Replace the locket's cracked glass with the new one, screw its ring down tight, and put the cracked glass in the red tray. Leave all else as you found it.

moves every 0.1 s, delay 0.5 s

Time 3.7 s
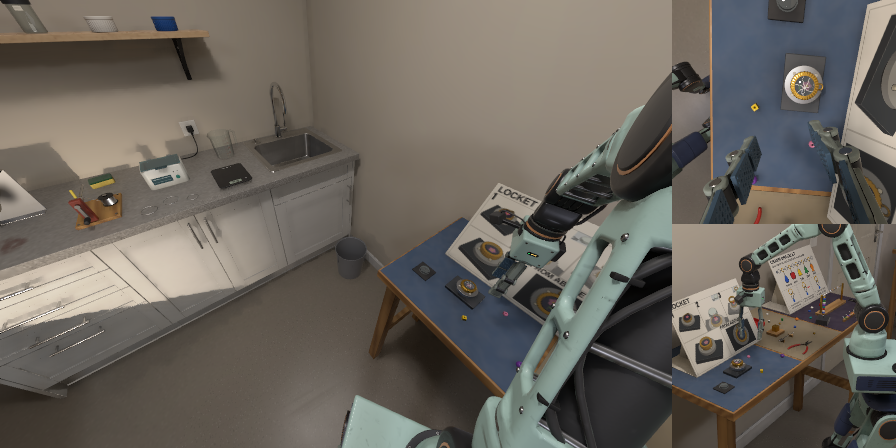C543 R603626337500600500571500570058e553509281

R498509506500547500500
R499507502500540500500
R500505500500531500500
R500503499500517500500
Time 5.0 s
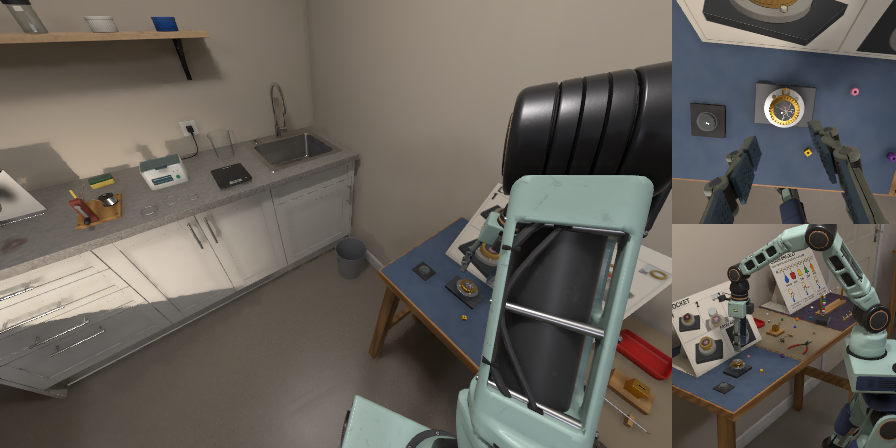C543 R600632346500600499582500443058e545516294

R502527502
R501524500
R500519500
R500513500
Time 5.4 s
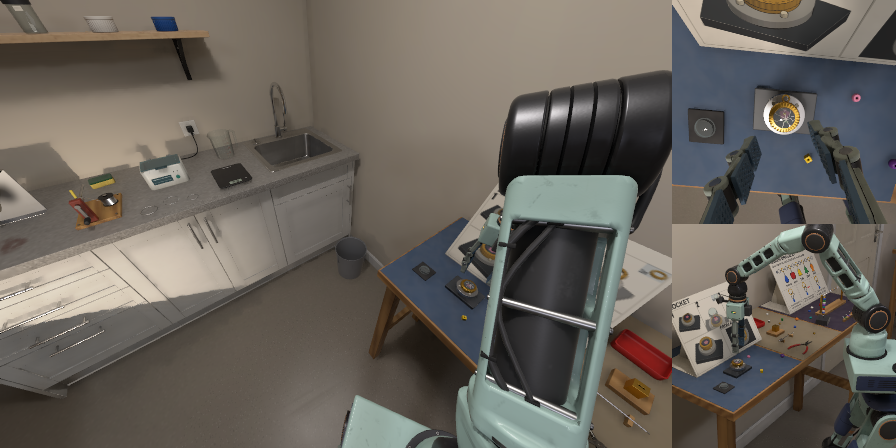C543 R603636348500600499582500443058e547520299

R500508500
R500504500
hold
hold
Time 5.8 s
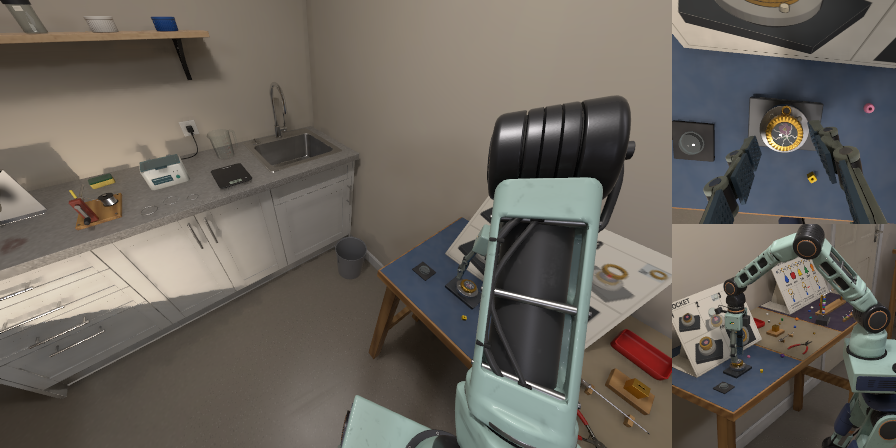C543 R604647349500600499582500443058e549524304

hold
R500500500500500499478
hold
hold
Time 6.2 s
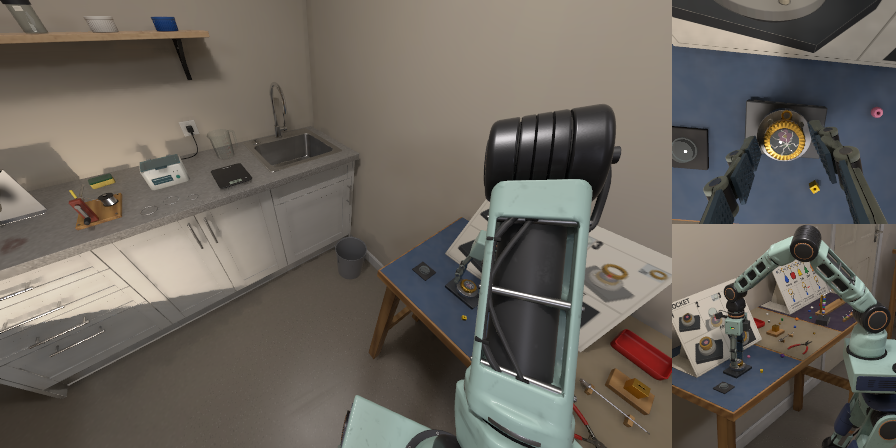C543 R603651349500600499582500443058e550525305

hold
hold
hold
R500499500500496501500
R500499500500489501500
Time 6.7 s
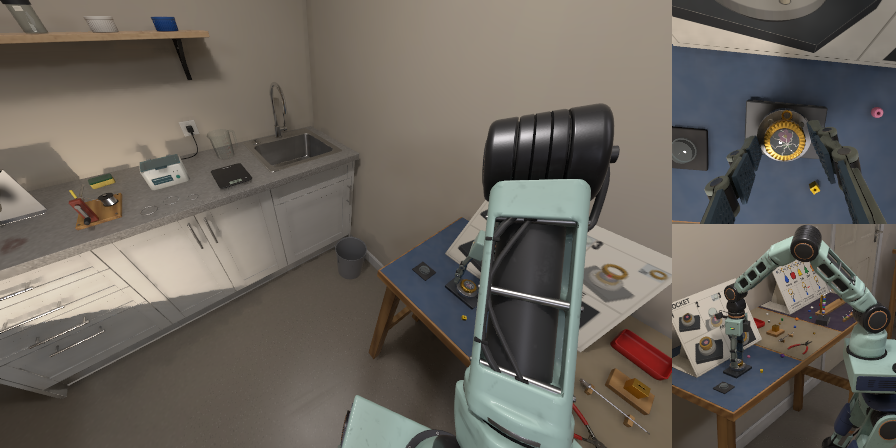C543 R603650349501600499582499443046e549525305

R500499500500479500500
R500499500501469500500
R500499500500461500500
R501499500500453500500
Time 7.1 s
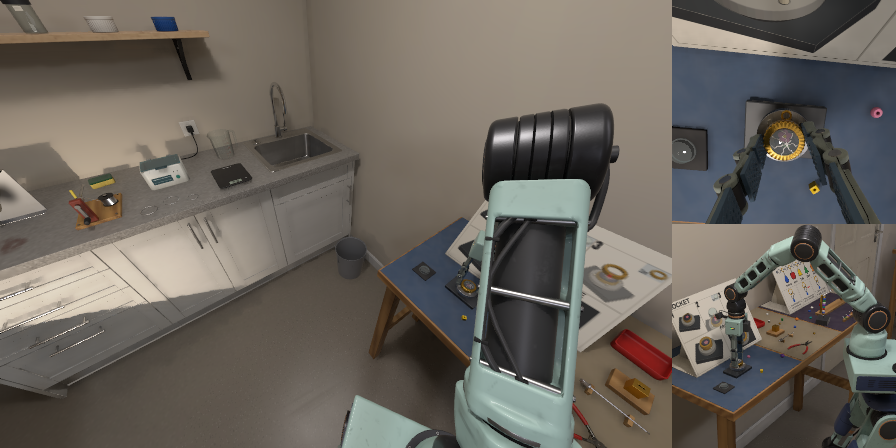C543 R603650349501600499583499444044e550525305

R501499500500449501500
R501499500500447501500
R501499500500447500500
R501499500500447500500
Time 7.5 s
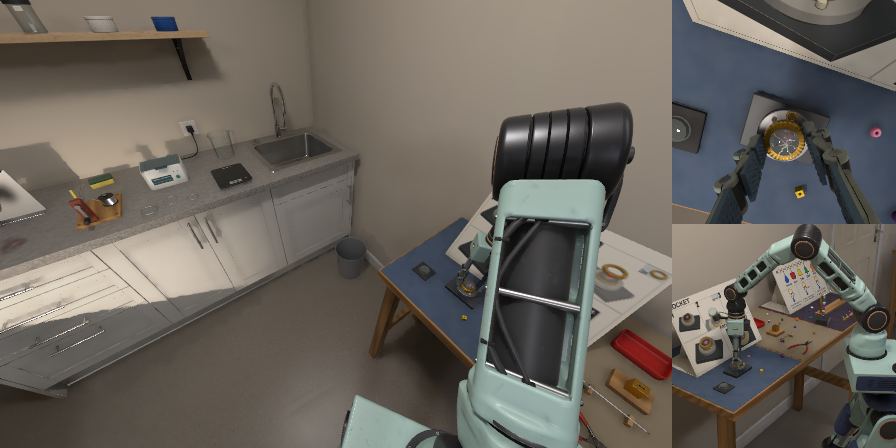C543 R603650349501600500597499477044e553524303

R502499500500448501500
R502499500500448501500
R502499501500448500500
R502499501500448500500e517499490
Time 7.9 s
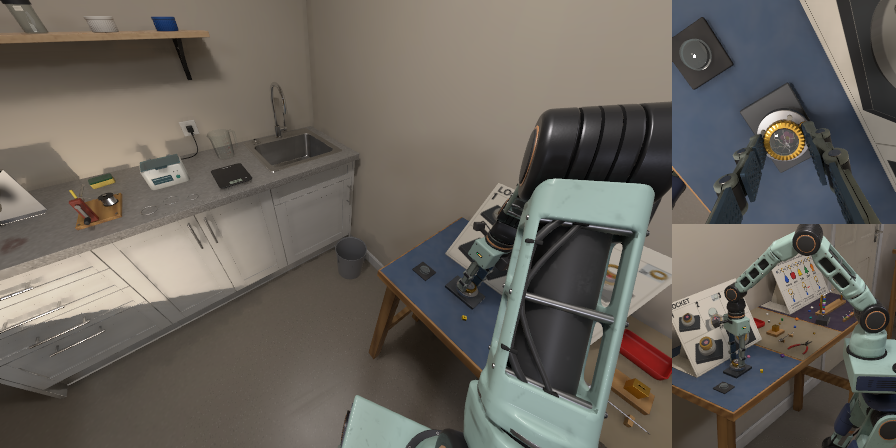C543 R602650350501600500585499552044e559522299

R502499501500448500500
R502499501500448500500
R502499501500448500500
R502499502500448500500
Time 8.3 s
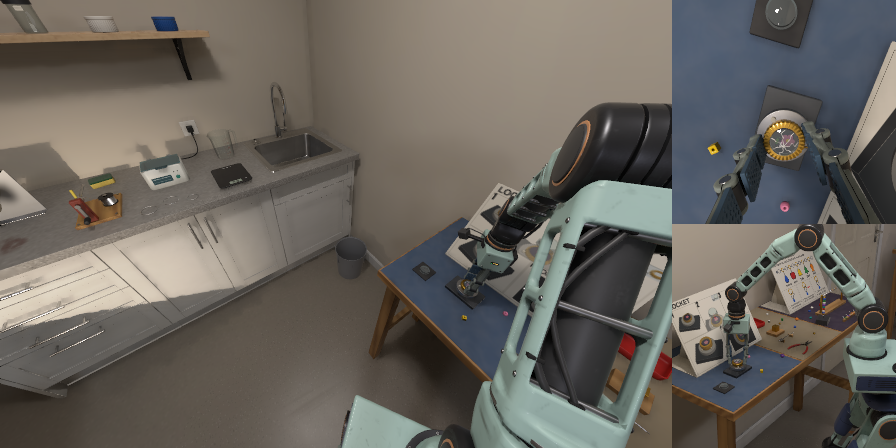C543 R602650349500600500522499598044e565521295

R501499502500447500500
R501499502501448499500
R501499502501447500500
R501499502501447500500
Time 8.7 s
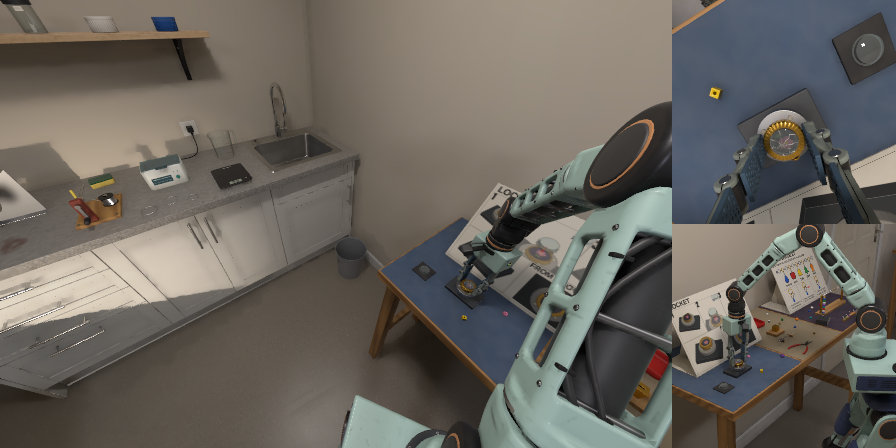C543 R601650348500600500446500584044e572521291

R501499502501447500500
R501499502501447500500
R501500502500447500500e518506490
R501499502500448500500
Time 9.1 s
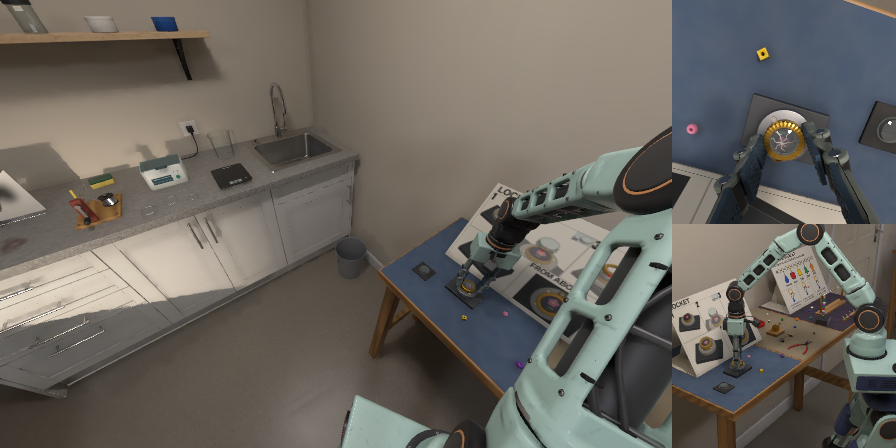C543 R602650348500600500402500520044e578522288

R501499502501447501500
R500499501501447501500
R500499501500448500500
R500499501500447500500
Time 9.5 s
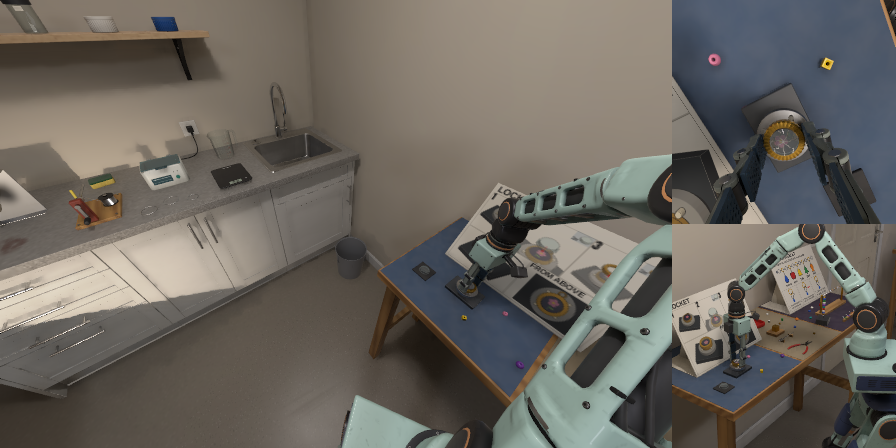C543 R603650347500600499417499444044e584524284

R500499501500447500500
R500499501500448500500
R500500501500448500500
R500500501500447501500
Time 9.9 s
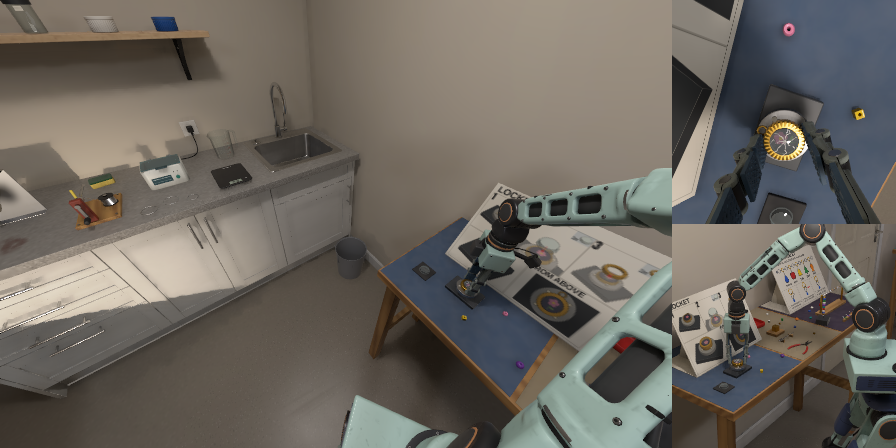C543 R603650348500600499483499401044e591526280

R500500500500459500500e515511492
R500500500500480500500
hold
hold
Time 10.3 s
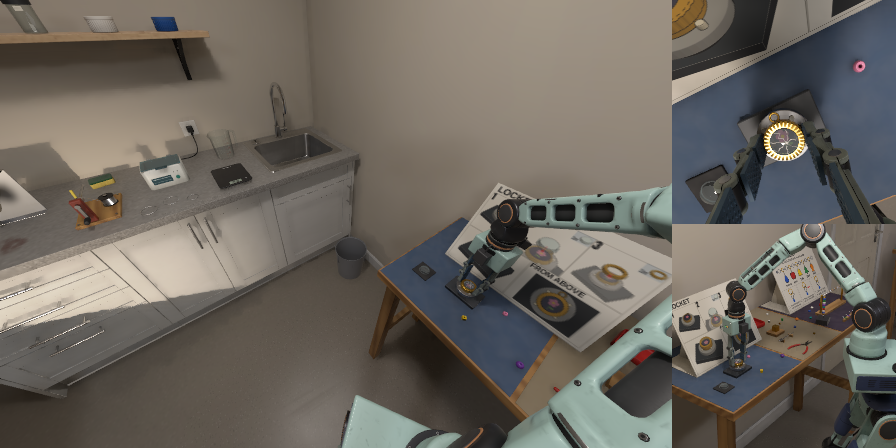C543 R604650349501600499559499419044e597530276

R501500500500500500515
R500500500500500500509
hold
hold
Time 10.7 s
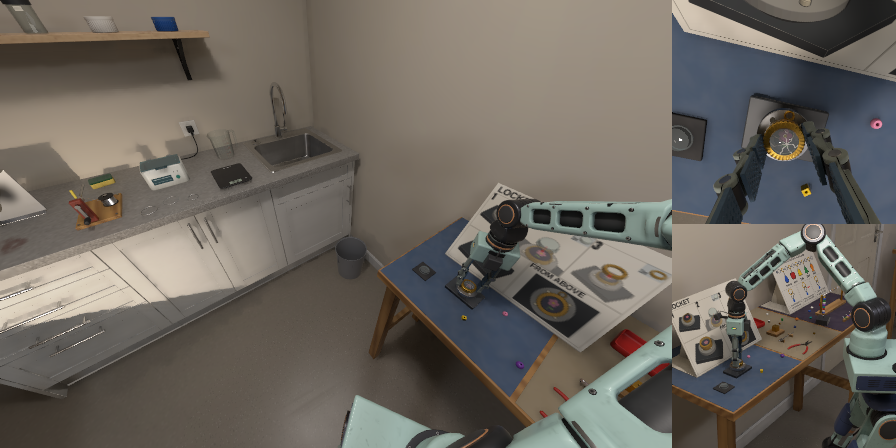C543 R603650349501600500589499455044e601534274

hold
R500500499
R500500499500504500500
R500500499500523500500
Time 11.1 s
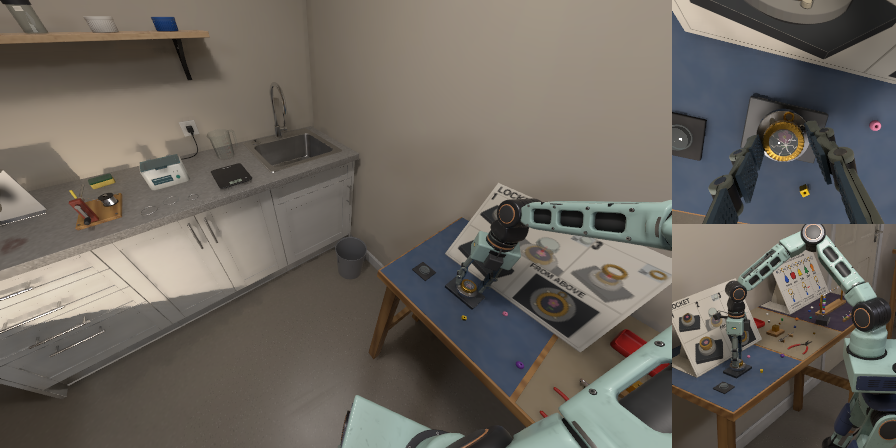C543 R604650349501600500589499455055e601534274

R499500500500542500500
R500499500500551500500
R500499500500553500500
R500500500500553500500
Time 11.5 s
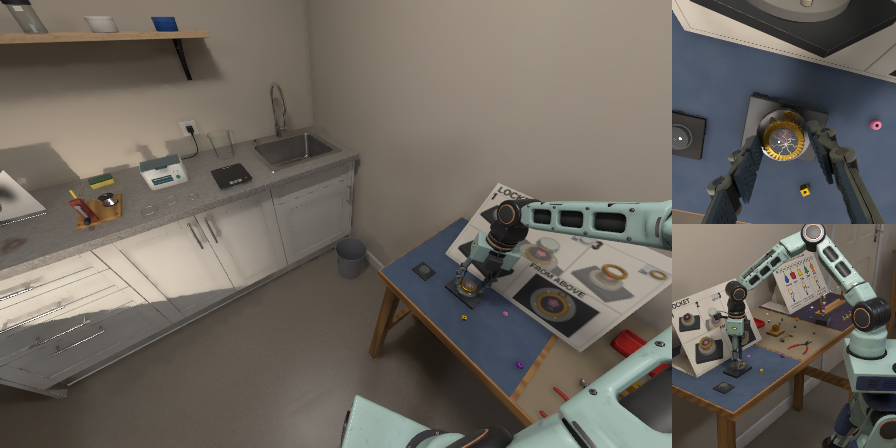C543 R604650349501600500588499453053e601533274

R499500500500552500500
R499500500500553500500
R500500500500553500500
R501500500500552500500
